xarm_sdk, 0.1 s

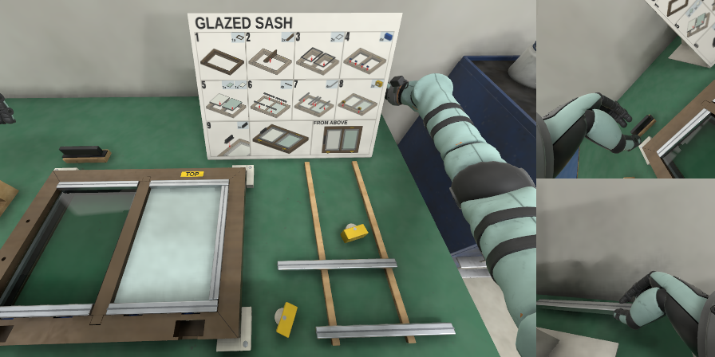R 763 -278 27, 18 77 -61, 98 -15 9, 2, tips 12 29 103, 14 51 104, 5 37 55. L 443 403 204, 0 0 -100, -100 0 0, 24, tips 13 -21 105, 17 -58 105, 3 -58 105. Base. Camera 184 -2 430, 56 -2 -83, -3 -100 1
right.set_servo_cartesian([762.7, -277.8, 26.6, 171.4, -51.7, 87.8])
right.set_gripper_position(26)
right.move_thumb(12.3, 28.6, 103.4)
right.move_index(13.8, 50.7, 104.3)
right.move_middle(5.4, 36.7, 55.3)
left.set_servo_cartesian([442.8, 402.8, 204.0, -180.0, 0.0, -90.1])
left.set_gripper_position(255)
left.move_thumb(12.5, -21.0, 104.5)
left.move_index(17.2, -58.0, 105.3)
left.move_middle(3.4, -57.7, 105.2)
base.move(0.0, 0.0, 0.0)

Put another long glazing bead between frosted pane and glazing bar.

right.set_servo_cartesian([762.8, -279.7, 26.6, 171.4, -51.8, 87.9])
right.set_gripper_position(0)
right.move_thumb(16.8, 54.9, 90.1)
right.move_index(18.3, 23.8, 90.3)
right.move_middle(5.4, 36.7, 53.4)
left.set_gripper_position(253)
left.move_thumb(12.6, -20.9, 104.5)
left.move_index(17.2, -57.9, 105.3)
left.move_middle(3.4, -58.3, 105.1)
